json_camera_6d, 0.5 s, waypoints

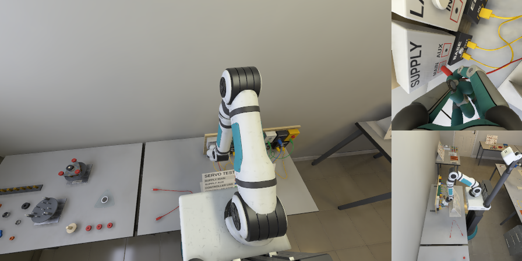R 112 144 1019, -6 11 99, -50 86 -12, 17, tips 0 32 87, 3 -3 140, -8 -8 125, -1 5 141, 18 4 102. Base. Camera 1875, 0 -60 -80
{"arm": {"position": [0.112, 0.144, 1.019], "rotation": [0.866, 0.500, 0.000, -0.496, 0.859, -0.123], "gripper": 0.017, "thumb": [0.000, 0.032, 0.087], "index": [0.003, -0.003, 0.140], "middle": [-0.008, -0.008, 0.125], "ring": [-0.001, 0.005, 0.141], "little": [0.018, 0.004, 0.102]}, "base": [0.000, 0.000, 0.000]}

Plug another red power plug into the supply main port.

{"arm": {"position": [0.111, 0.143, 1.018], "rotation": [0.866, 0.500, 0.001, -0.496, 0.860, -0.121], "gripper": 0.024, "thumb": [0.000, 0.028, 0.100], "index": [-0.011, 0.004, 0.128], "middle": [-0.013, -0.018, 0.110], "ring": [0.006, -0.008, 0.129], "little": [0.020, 0.006, 0.093]}, "base": [0.000, 0.000, 0.000]}
